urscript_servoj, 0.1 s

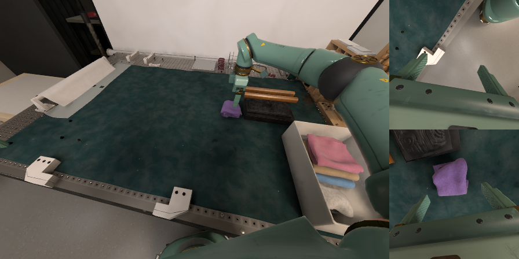R joints 103 36 -97 58 -119 102 -76, 642 -325 915, 3 -2 -100, -92 39 -4, 108. L joints 124 84 -93 122 147 -129 -3, 387 393 1033, 5 0 -100, -100 -1 -5, 106. Torso joints 259. Base. Camera 175 -17 1290, 63 -15 -76, -22 -97 0
servoj([1.7972, 0.6287, -1.6947, 1.0192, -2.0747, 1.7780, -1.3327]) # right
rq_move(4) # right
servoj([2.1580, 1.4645, -1.6226, 2.1358, 2.5713, -2.2538, -0.0544]) # left
rq_move(10) # left
set_torso([0.259])
set_base([0.000, 0.000, 0.0000])

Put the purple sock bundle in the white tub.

servoj([1.7631, 0.5843, -1.6876, 0.9251, -2.0579, 1.7515, -1.3634]) # right
set_base([0.000, 0.000, 0.0002])
